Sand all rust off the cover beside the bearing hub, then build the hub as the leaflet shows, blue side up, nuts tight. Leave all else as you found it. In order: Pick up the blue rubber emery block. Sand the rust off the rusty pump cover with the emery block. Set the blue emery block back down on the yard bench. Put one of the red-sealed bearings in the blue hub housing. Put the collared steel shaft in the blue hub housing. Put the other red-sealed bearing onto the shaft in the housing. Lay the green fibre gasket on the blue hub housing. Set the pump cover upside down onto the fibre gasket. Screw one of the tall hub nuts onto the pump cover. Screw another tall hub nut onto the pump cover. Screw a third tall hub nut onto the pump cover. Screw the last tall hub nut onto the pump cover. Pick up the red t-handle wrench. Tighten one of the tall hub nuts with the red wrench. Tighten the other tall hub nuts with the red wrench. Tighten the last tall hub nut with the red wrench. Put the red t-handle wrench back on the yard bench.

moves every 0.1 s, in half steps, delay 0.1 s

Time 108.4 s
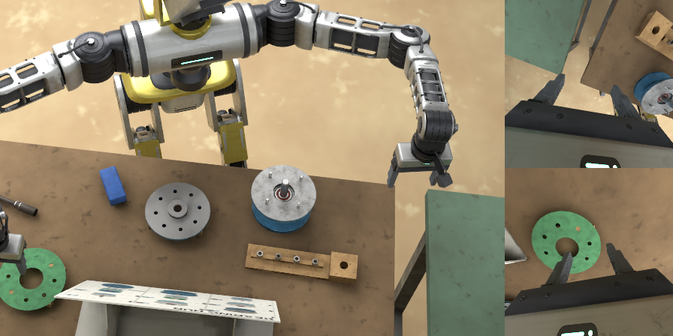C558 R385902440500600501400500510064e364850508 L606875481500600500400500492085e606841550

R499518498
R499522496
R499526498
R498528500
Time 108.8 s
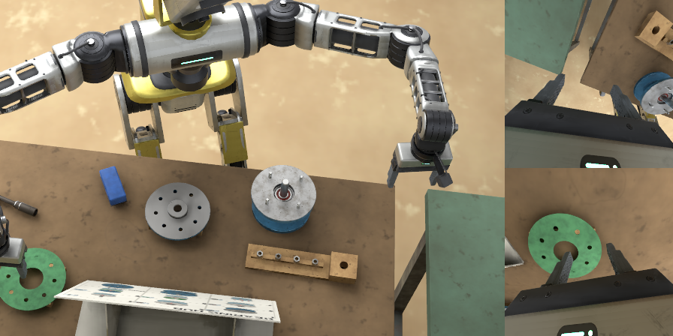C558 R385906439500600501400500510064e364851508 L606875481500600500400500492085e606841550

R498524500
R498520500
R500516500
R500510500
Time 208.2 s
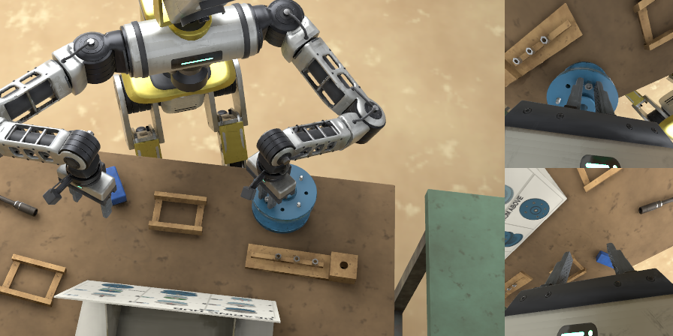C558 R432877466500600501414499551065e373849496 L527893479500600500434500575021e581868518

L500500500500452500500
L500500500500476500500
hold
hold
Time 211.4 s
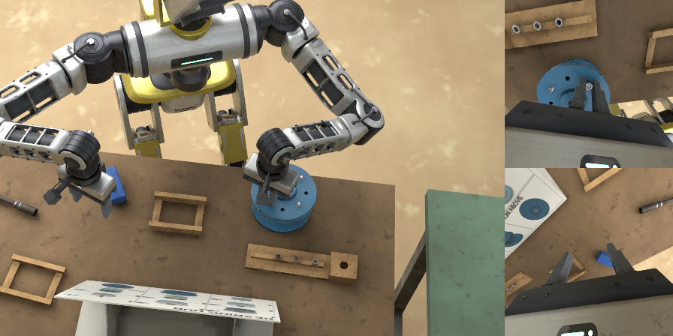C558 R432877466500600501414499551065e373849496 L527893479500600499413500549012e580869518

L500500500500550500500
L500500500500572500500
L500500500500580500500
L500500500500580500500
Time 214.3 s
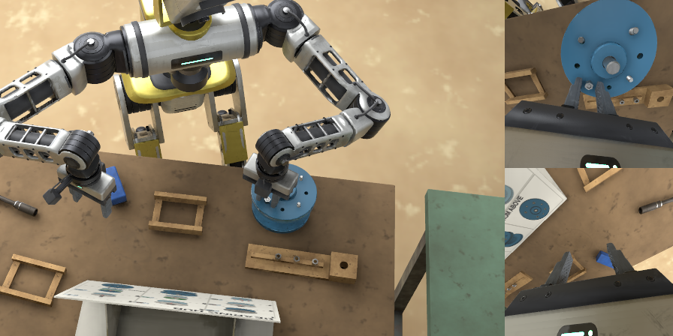C558 R432877466500600501414499551065e373849496 L527893479500600501587500451026e582863518

L500500500500500500505
hold
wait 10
L500500500500486500500
L500500500500462500500
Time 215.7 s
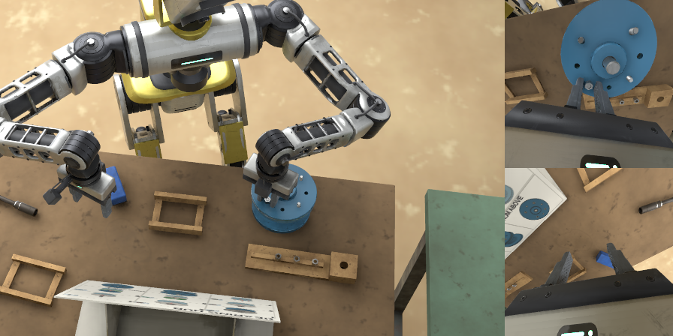C558 R432877466500600501414499551065e373849496 L527893479500600501588500452021e582863518

L500500500500444500500
L500500500500438500500
L500500500500436500500
L500500500500436500500
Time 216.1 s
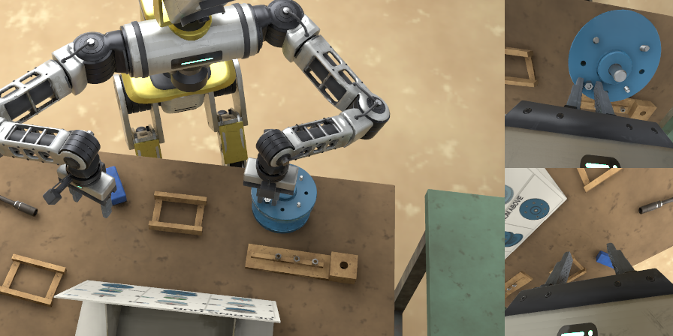C558 R432877466500600501414499551065e373849496 L527893479500600501600500490021e582864518

L500500500500438500500
L500500500500438500500
L498500500500438500500
L498500500500438500500
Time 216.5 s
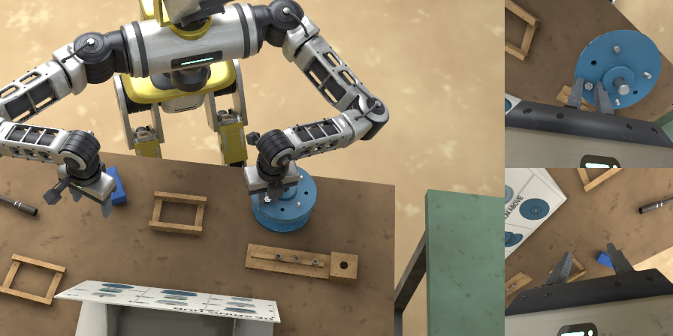C558 R432877466500600501414499551065e373849496 L527893479499600500593500536021e582865518

L500500500500436500500
L501500502500436500500
L502500500500438500500
L500500500500438500500
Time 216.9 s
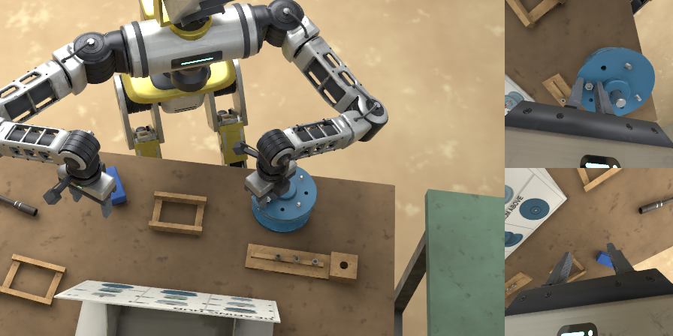C558 R432877466500600501414499551065e373849496 L527893479499600500567501574021e582866518

L500500500500438500500
L500500500500438500500
L500500498500436500500
L500500498500436500500
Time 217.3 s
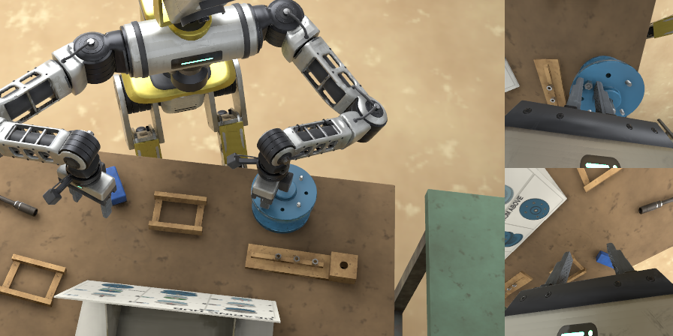C558 R432877466500600501414499551065e373849496 L527893479499600500533501595021e581867518

L500500500500438500500
L500500500500438500500
L498500500500438500500
L498500500502438500500
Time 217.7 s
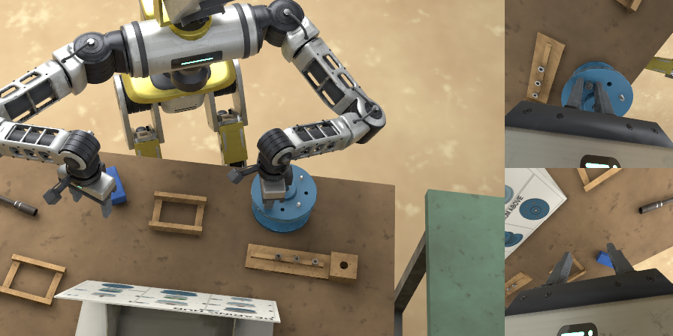C558 R432877466500600501414499551065e373849496 L527893479499600499487501599021e581868518

L500500500502436500500
L500500500500436500500
L500500500500438500500
L500500500500438500500
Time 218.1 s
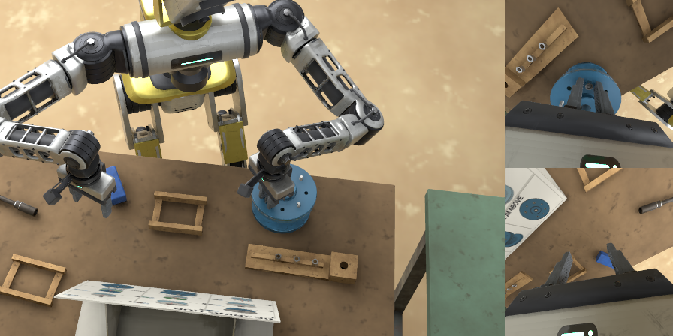C558 R432877466500600501414499551065e373849496 L527893479499600499439500579021e580870518

L502500500500438500500
L502500500500452500500
L500500500500476500500
hold
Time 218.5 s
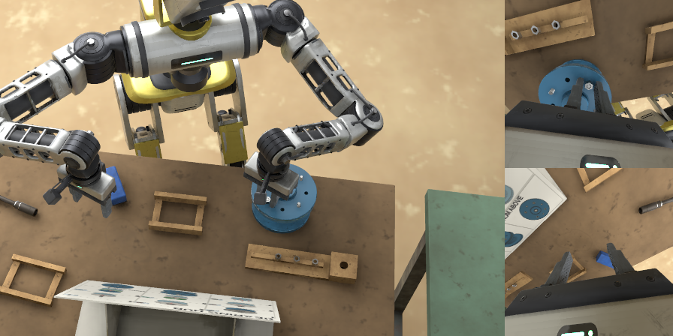C558 R432877466500600501414499551065e373849496 L527893479500600499414500552021e580870518

hold
hold
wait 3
L502500500500500500495
hold
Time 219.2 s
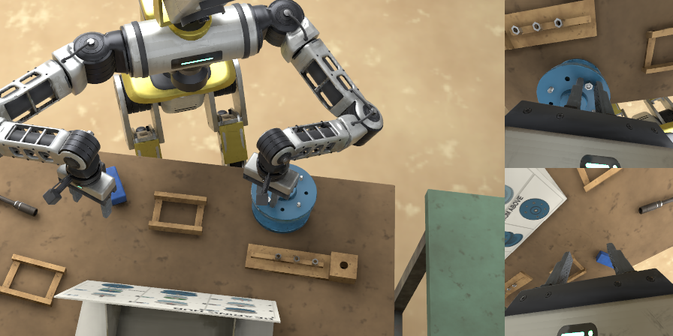C558 R432877466500600501414499551065e373849496 L527893479500600499413500549020e580870518

L500500500500500500495
hold
L500500500500500500496
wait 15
L500500500500516500500
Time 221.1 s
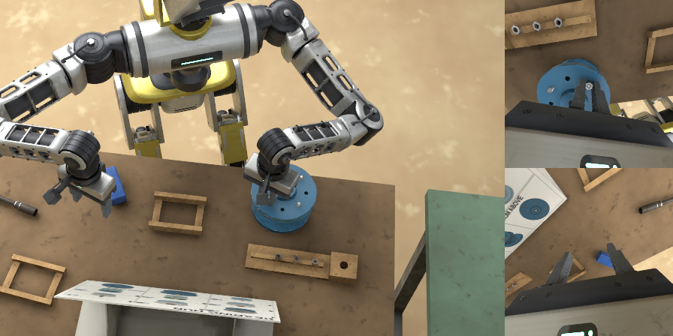C558 R432877466500600501414499551065e373849496 L527893479500600499413500549012e580870518

L500500500500548500500
L500500500500572500500
L500500500500580500500
L500500500500582500500
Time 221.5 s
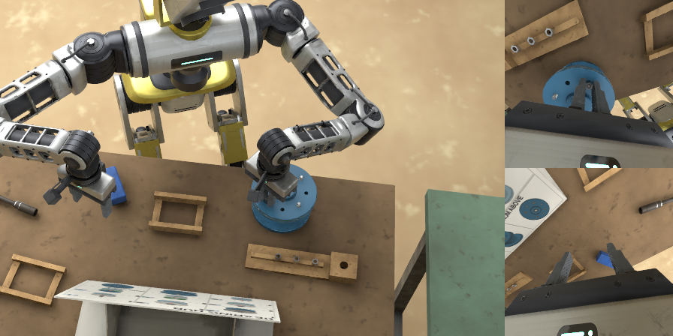C558 R432877466500600501414499551065e373849496 L527893479499600499437500578012e580869518

L500500500500582500500
L500500500500582500500
L500500500500580500500
L500500500500580500500
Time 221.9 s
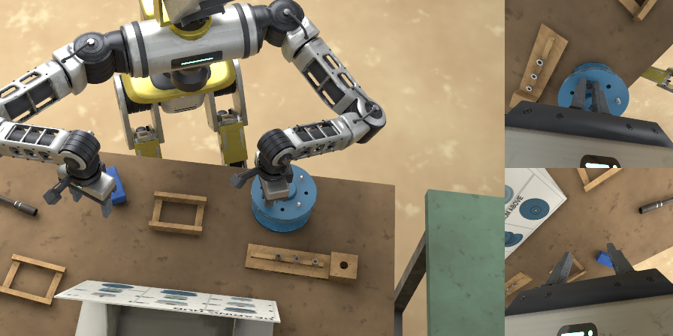C558 R432877466500600501414499551065e373849496 L527893479499600500485500599012e581868518

L500500500500582500500
L500500500500582500500
L500500500500580500500
L500500500500580500500
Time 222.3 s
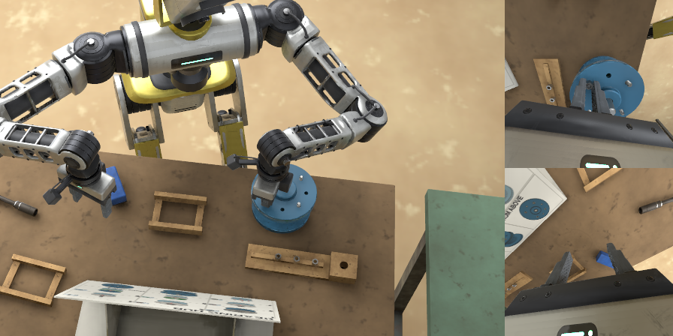C558 R432877466500600501414499551065e373849496 L527893479499600500544500590012e581866518

L500500500500582500500
L500500500500582500500
L500500500500580500500
L500500500500580500500
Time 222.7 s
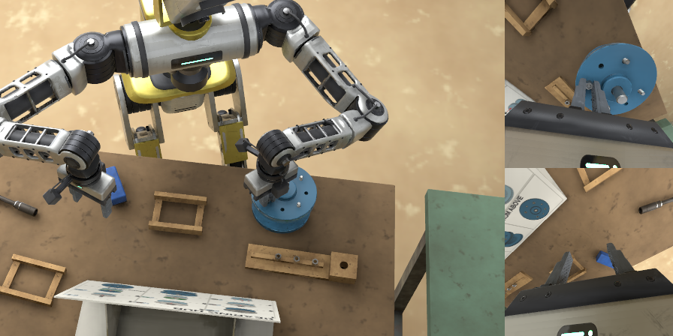C558 R432877466500600501414499551065e373849496 L527893479500600501590500543012e582865518

L500500500500582500500
L500500500500582500500
L500500500500580500500
L500500500500580500500
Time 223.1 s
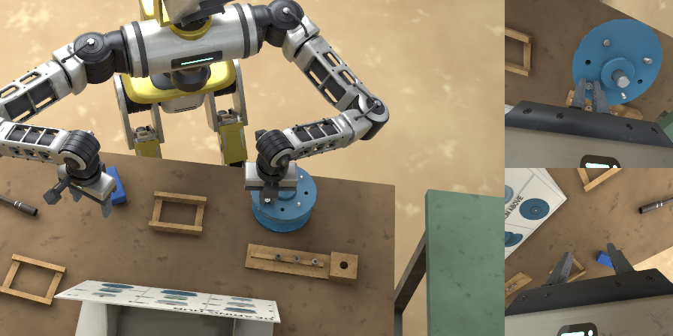C558 R432877466500600501414499551065e373849496 L527893479500600501599500485012e582864518

L500500500500564500500
L500500500500532500500
hold
hold
